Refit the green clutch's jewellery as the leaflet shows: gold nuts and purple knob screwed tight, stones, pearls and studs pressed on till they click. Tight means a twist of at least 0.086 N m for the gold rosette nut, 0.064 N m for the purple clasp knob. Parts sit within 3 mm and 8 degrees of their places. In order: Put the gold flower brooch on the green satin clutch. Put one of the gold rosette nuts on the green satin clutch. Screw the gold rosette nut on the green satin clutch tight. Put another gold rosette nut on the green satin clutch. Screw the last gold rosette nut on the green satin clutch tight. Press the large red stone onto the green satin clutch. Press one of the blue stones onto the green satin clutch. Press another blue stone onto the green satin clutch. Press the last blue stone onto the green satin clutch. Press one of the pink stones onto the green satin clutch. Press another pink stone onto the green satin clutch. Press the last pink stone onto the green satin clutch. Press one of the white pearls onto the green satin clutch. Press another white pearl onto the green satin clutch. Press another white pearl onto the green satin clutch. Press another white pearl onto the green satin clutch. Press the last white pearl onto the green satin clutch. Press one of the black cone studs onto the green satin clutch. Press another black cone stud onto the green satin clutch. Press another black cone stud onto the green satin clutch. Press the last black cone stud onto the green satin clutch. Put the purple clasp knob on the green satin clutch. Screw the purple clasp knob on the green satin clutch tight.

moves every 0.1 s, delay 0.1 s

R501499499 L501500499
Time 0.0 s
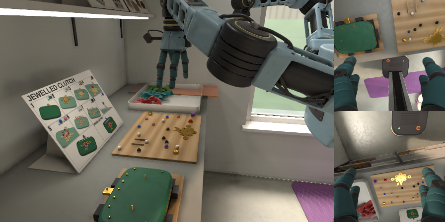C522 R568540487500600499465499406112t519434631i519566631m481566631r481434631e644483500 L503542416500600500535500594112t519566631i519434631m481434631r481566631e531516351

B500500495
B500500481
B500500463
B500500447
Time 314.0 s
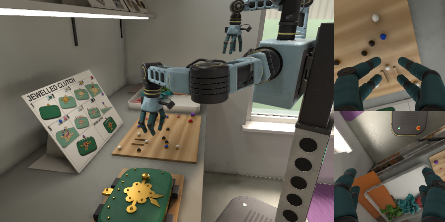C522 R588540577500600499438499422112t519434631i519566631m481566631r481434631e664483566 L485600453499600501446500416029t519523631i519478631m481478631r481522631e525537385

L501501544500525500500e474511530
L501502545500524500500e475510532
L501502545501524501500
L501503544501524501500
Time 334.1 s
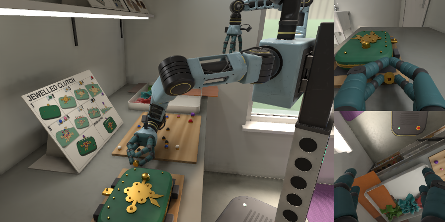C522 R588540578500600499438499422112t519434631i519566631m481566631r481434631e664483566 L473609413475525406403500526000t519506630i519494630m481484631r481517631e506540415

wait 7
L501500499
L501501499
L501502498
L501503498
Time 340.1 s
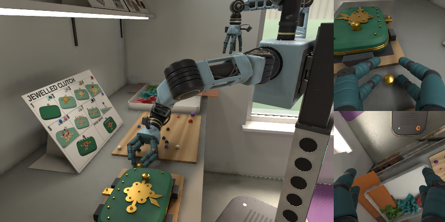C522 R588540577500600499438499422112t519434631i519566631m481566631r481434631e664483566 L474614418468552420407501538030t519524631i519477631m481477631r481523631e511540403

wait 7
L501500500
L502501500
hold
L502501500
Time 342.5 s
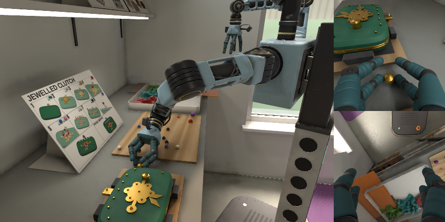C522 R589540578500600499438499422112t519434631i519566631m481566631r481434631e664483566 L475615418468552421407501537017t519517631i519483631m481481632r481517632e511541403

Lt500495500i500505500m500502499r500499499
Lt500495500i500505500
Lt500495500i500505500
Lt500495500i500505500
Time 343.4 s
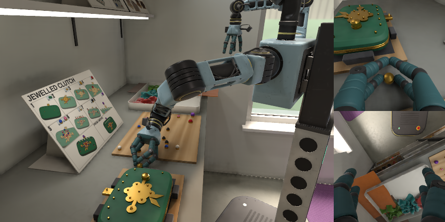C522 R588540578500600499438499422112t519434631i519566631m481566631r481434631e664483566 L475615418469552421407501537000t519506632i519493632m481481632r481517631e511541403

Lt500495497i500508496m500511496r500490497
Lt500495498
hold
Lr500491497
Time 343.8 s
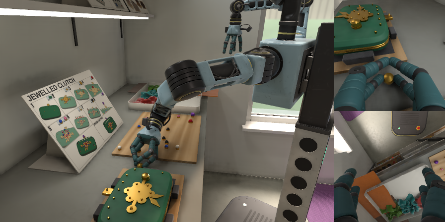C522 R588540578500600499438499422112t519434631i519566631m481566631r481434631e664483566 L475615418469552421407501537000t519506630i519494630m481482631r481515631e511541403

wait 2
L500498500
L500496500
L501493500
L501491500
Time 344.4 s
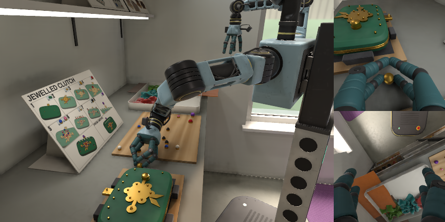C522 R588540578500600499438499422112t519434631i519566631m481566631r481434631e664483566 L474615418468553421407501538000t519506630i519494630m481483631r481515631e511541403

L501491499
L500492499
hold
hold
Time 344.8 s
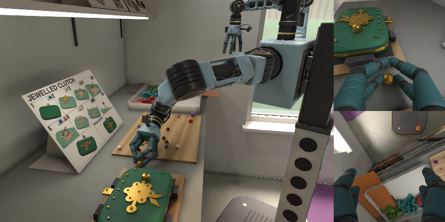C522 R588540577500600499438499422112t519434631i519566631m481566631r481434631e664483566 L474612418468553421407501538000t519506630i519494630m481483631r481515631e512540401

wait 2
L501496500
L501493500
L501488500
L501484499
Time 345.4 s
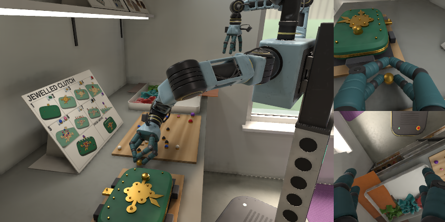C522 R588540577500600499438499422112t519434631i519566631m481566631r481434631e664483566 L474611418468553421407501538000t519506630i519494630m481483631r481515631e512540401

L501480498
L501477496
L501476493
L501477489
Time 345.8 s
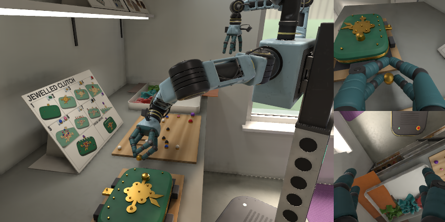C522 R588540577500600499438499422112t519434631i519566631m481566631r481434631e664483566 L474605418468553421407501538000t519506630i519494630m481483631r481515631e514539398

L502479485
L501481483
L501484480
L501486478
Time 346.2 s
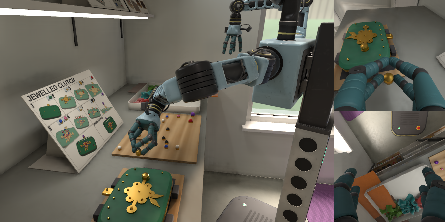C522 R588540577500600499438499422112t519434631i519566631m481566631r481434631e664483566 L475598414468553421407501538000t519506630i519494630m481483631r481515631e518539392

L501489476
L502491475500499501500
L501492474500498501500
L501493474499497501500
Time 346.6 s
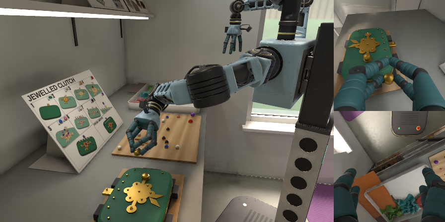C522 R588540577500600499438499422112t519434631i519566631m481566631r481434631e664483566 L474595406469553421407501537000t519506630i519494630m481483631r481515631e525540385

L501494474499497500500
L501496474499497500500
L501496474500497500500e515499489
L502497474500497500500e514496490
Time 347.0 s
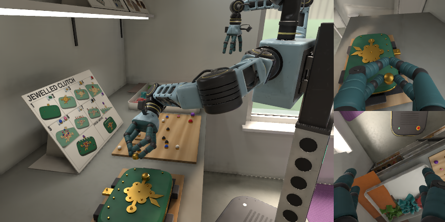C522 R588540577500600499438499422112t519434631i519566631m481566631r481434631e664483566 L474593398471553420406501534000t519506630i519494630m481483631r481515631e531542381

L502497475500497500500
L503498475500496500500
L503498475
L503498474499497500500e513495492
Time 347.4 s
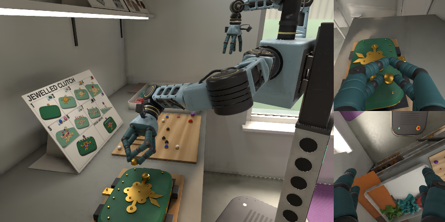C522 R588540577500600499438499422112t519434631i519566631m481566631r481434631e664483566 L475592390474553419405501531000t519506630i519494630m481483631r481515631e536541377

L503498473499497501500e511492493
L503498473499497501500e511490494
L503499474500497501500
L503499474500497500500
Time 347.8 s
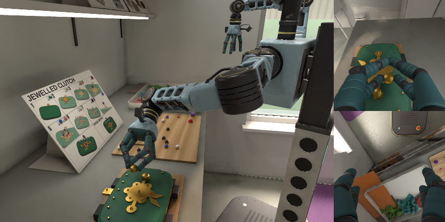C522 R588540577500600499438499422112t519434631i519566631m481566631r481434631e664483566 L475592381477552418404500528000t519506630i519494630m481483631r481515631e540539375

Re500501500 L504500474500497500500e510492495
L504500474500496500500e510492496
L504500474
L503500475500497500500
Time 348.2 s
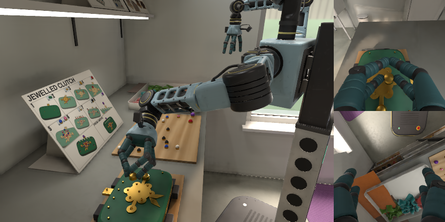C522 R588540577500600499438499422112t519434631i519566631m481566631r481434631e664483566 L476592372480553417403501524000t519506630i519494630m481483631r481515631e544536373

L503501474500497500500
L503503473500497500500
L503505474500497500500
L503507475500497501500
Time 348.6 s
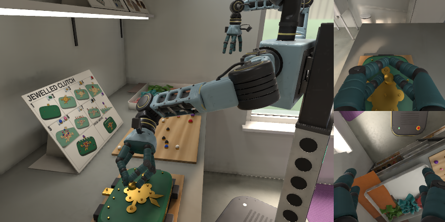C522 R588540577500600499438499422112t519434631i519566631m481566631r481434631e664483566 L477593364483553417402501521000t519506630i519494630m481483631r481515631e547535372

L503509480
L503510485
L503509491500499500500
L502508495
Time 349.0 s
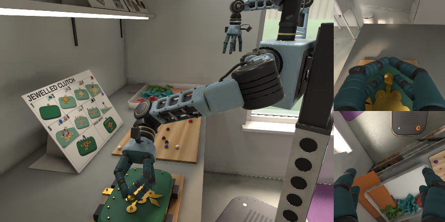C522 R588540577500600499438499422112t519434631i519566631m481566631r481434631e664483566 L477596357485553416402500518000t519506630i519494630m481483631r481515631e548535371

hold
hold
L501500500
hold
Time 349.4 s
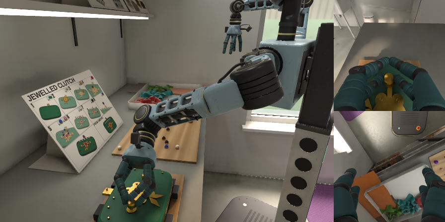C522 R588540577500600499438499422112t519434631i519566631m481566631r481434631e664483566 L478598355486553416401501517000t519506630i519494630m481483631r481515631e547535372

hold
L500500500
hold
L500500500
L500501501
L501501501
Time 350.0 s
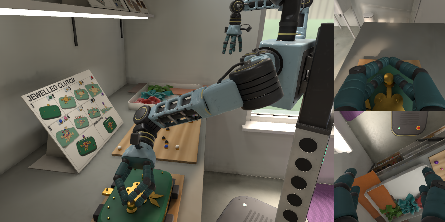C522 R588540577500600499438499422112t519434631i519566631m481566631r481434631e664483566 L477598355486553416401501517000t519506630i519494630m481483631r481515631e547535372

L501502501
L501502500
L501503500
hold
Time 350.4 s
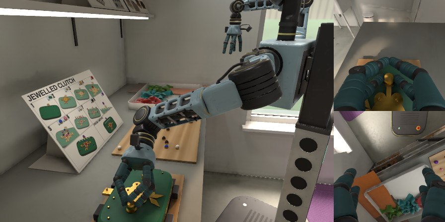C522 R588540577500600499438499422112t519434631i519566631m481566631r481434631e664483566 L477599355486553416401500517000t519506630i519494630m481483631r481515631e547535372

L502502500
hold
hold
hold
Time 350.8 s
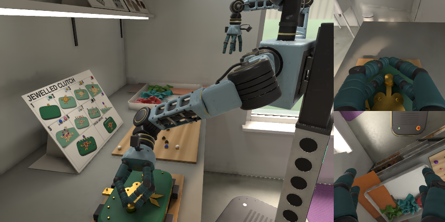C522 R588540577500600499438499422112t519434631i519566631m481566631r481434631e664483566 L477600355486553416401500517000t519506630i519494630m481484631r481515631e546535372

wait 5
Lt500497499i500506498m500508498r500493498
Lt500504500i500498499m500503499r500498499
Lt500513501i500488501m500496500r500505500
Lt500516501i500484501m500494500r500507500
Lm500494500r500507500
Lt500506500
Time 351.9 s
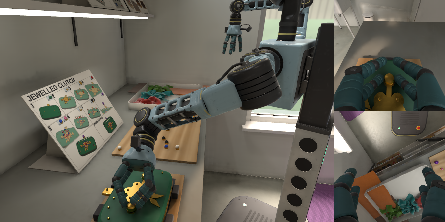C522 R588540577500600499438499422112t519434631i519566631m481566631r481434631e664483566 L477600355486553416401500517015t519517631i519485631m481481631r481519631e546535372

Lr500502500
hold
L501499500502500500500
L500499499506498499500
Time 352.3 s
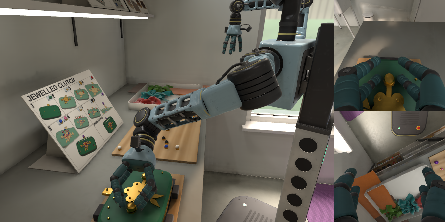C522 R588540577500600499438499422112t519434631i519566631m481566631r481434631e664483566 L477600355486553416401500517029t519522631i519477632m481477631r481523631e546535372

L501498498512494499500
L501498496520487498500e506506497
L502498495525481499500e503509498
L502498494529475500500e499511500
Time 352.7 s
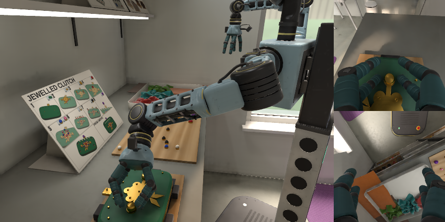C522 R588540577500600499438499422112t519434631i519566631m481566631r481434631e664483566 L477600355493564424400500509029t519522631i519477632m481477631r481523631e548535372

L504499494530470502500
L505499494530466505500
L506500496529462508500
L507501497528459511500
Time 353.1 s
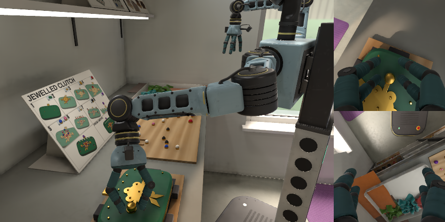C522 R588540577500600499438499422112t519434631i519566631m481566631r481434631e664483566 L479601353513586450403500475029t519523631i519477632m481477631r481523631e547538372

L508501498524456513500e505512499
L508500500519453513500
L508500502513450511500
L507500504506447507500
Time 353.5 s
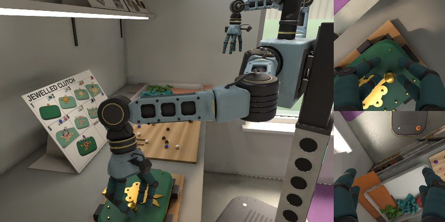C522 R588540577500600499438499422112t519434631i519566631m481566631r481434631e664483566 L481602354516597483427500432029t519523631i519477632m481477631r481523631e548542372

L505500505502445504500e499505501
L504500507500443501500e496505502
L502500508500440500500e496506502
L501500508500438500500e497505501
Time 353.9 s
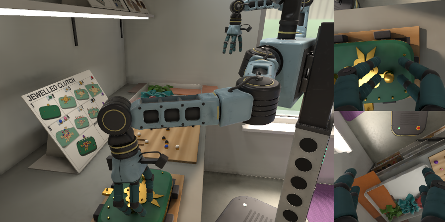C522 R588540577500600499438499422112t519434631i519566631m481566631r481434631e664482566 L482602356518598497480500402029t519523631i519477632m481477631r481523631e548543372

L500499508500436500500e500505501
L499499508500434500500e503506500
L498500508500432500500e505506499
L496501507500430500500e507507498
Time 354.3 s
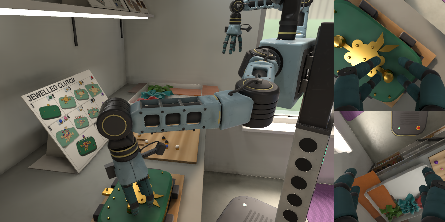C522 R588540577500600499438499422112t519434631i519566631m481566631r481434631e664483566 L482602359515598509550500413029t519523631i519477632m481477631r481523631e548545372

L494500506500433500500e509507498
L494500505501443500500e509506499
L496499503501458500500e507505499
L498499502500475501500
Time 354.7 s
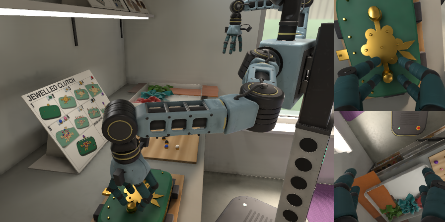C522 R588540577500600499438499422112t519434631i519566631m481566631r481434631e664483566 L480602361506598517595500467029t519522631i519477632m481477631r481523631e550547371

hold
hold
L501499500
hold
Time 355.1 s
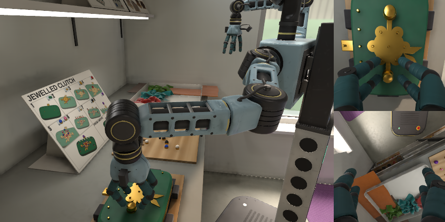C522 R588540577500600499438499422112t519434631i519566631m481566631r481434631e664483566 L479602361502598517598501483029t519522631i519477632m481477631r481523631e552548371

hold
L500500501
L499501501
hold
L500501500
hold
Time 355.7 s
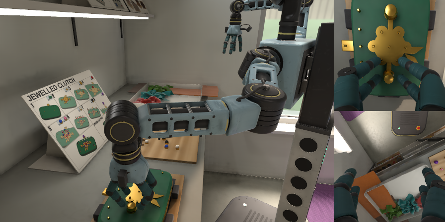C522 R588540577500600499438499422112t519434631i519566631m481566631r481434631e664483566 L478603361502598517598501482029t519522631i519477632m481477631r481523631e551548371

hold
hold
Lt500495500i500506500m500505500r500495500
Lt500494500
Lt500494500i500506500m500505500r500495500
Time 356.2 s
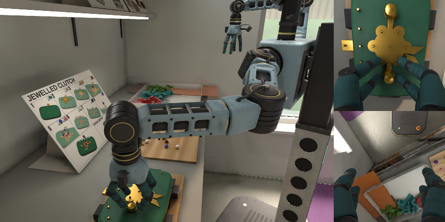C522 R588540577500600499438499422112t519434631i519566631m481566631r481434631e664483566 L478603361502598517598501482024t519520631i519480632m481479631r481521631e551548371

Lt500494500i500506500m500505500r500495500
Lt500494500i500506500m500505500r500495500
Lt500494500i500506500m500500499r500495500
Lt500494500i500506500m500499500r500501500
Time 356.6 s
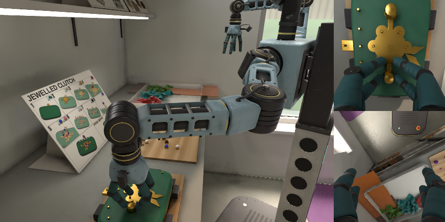C522 R588540577500600499438499422112t519434631i519566631m481566631r481434631e664483566 L478603361502598517598501482009t519513631i519487632m481482632r481517631e551548371

Lt500494500i500506500r500501500
Lt500494500i500506500
Lt500498499i500503499m500504499r500495499
Lt500495497i500509496m500511497r500488496
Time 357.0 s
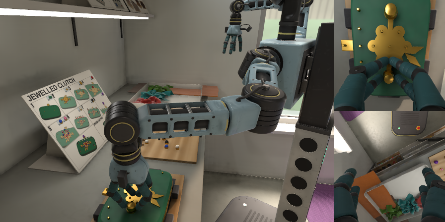C522 R588540577500600499438499422112t519434631i519566631m481566631r481434631e664483566 L478603361503598517598501482000t519506632i519492632m481481632r481518632e551548371

Lt500492496i500514493m500516495r500483494
Lt500491496r500484494
Lr500484494
Lm500515494
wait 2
L502499500500509500500
L503499500500519500500
L505499499500533500500
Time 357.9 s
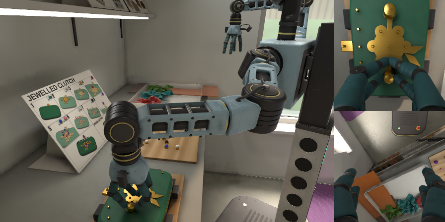C522 R588540577500600499438499422112t519434631i519566631m481566631r481434631e664483566 L479603361503598517598501478000t519505630i519494631m481483631r481515631e551548371

L506498498500544500500e492496502
L507498497500551500500e491496502
L506499496500554500500e492496502
L505499495500555500500e493495502
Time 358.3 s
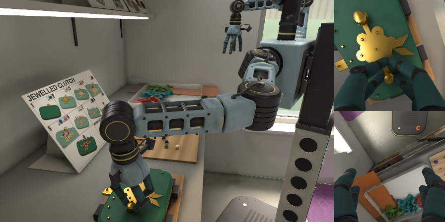C522 R588540577500600499438499422112t519434631i519566631m481566631r481434631e664483566 L480603360511598514577501436000t519505630i519494631m481483631r481515631e549546372

L505498494500555500500e494495501
L503498494500555500500e496495501
L502499493500555500500e498496501
L501499493500555500500e499496500
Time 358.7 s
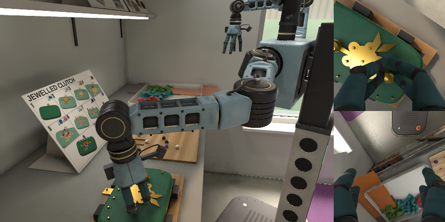C522 R588540577500600499438499422112t519434631i519566631m481566631r481434631e664483566 L482603358517598506525501403000t519505630i519494631m481483631r481515631e547545372

L500498493499556500500e501496499
L499498493499556500500e503496498
L498498494500556500500e505497498
L498499494500555500500e507499498
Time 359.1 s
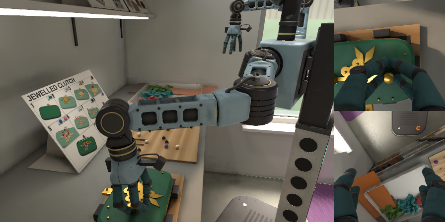C522 R588540577500600499438499422112t519434631i519566631m481566631r481434631e664483566 L481603355517598494464501407000t519505630i519494631m481483631r481515631e547544372

L497499494500555500500
L496499495500555501500
L496498496500554501500
L496498497500546501500e509501497
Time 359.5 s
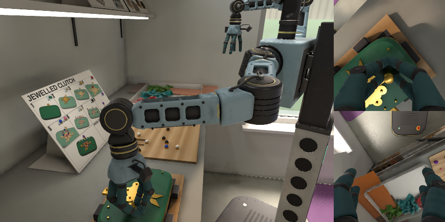C522 R588540577500600499438499422112t519434631i519566631m481566631r481434631e664482566 L480603353511598485416501445000t519505630i519494631m481483631r481515631e549543371

L497498498500537500500
L499498498500523500500
L500498499
hold
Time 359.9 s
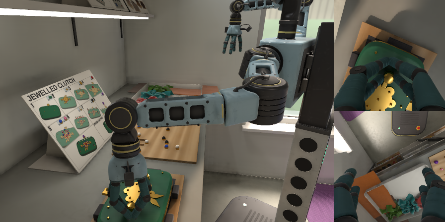C522 R588540577500600499438499422112t519434631i519566631m481566631r481434631e664482566 L478603352504598483402501482000t519505630i519494631m481483631r481515632e552543370

hold
hold
L501499500500507500500
L499499500500517500500
L498499500500530500500
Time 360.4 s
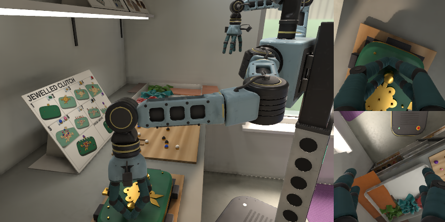C522 R588540577500600499438499422112t519434631i519566631m481566631r481434631e664482566 L478603352504598482401501485000t519505630i519494631m481483631r481515631e552543370

L496499501500541501500e509500497
L496499502500548501500e510502497
L496499503500551500500e511503498
Re500500500 L496498503500552500500e510502498
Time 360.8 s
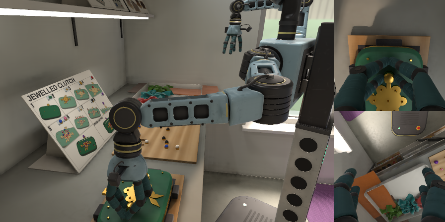C522 R588540577500600499438499422112t519434631i519566631m481566631r481434631e664483566 L476603353496598482403501524000t519505630i519494631m481483631r481515632e554542370

L497499504500552500500e509501498
L498499505500552500500e508502498
L498499506500552500500m500514495e506502499
L499499506501552500500e504502499
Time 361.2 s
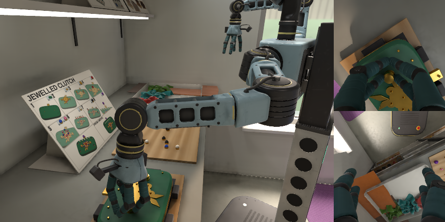C522 R588540577500600499438499422112t519434631i519566631m481566631r481434631e664483566 L474603354487598487432501574000t519505630i519494631m481483631r481516632e557543369

L499499506501552500500e503502500
L500499507501553500500e502503500
L501498507500553500500e499503500
L502499507500553501500e499503500
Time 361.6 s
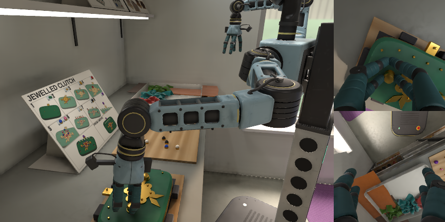C522 R588540577500600499438499422112t519434631i519566631m481566631r481434631e664483566 L473603356483598497484501599000t519505630i519494631m481483631r481515632e558544369

L503499507500552501500e497503501
L504499507500552500500e495501501
L505499506500552500500e494501502
L505499506500552500500e491501502
